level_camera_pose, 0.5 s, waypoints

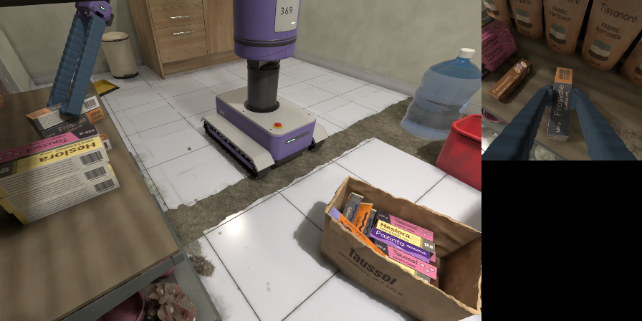R -508 294 619, -35 77 -54, -84 0 54, 42. Camera 825, -1 63 78, 100 1 0
R373574405465577446416500554042

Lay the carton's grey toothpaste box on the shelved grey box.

R373574405465577446416500554034
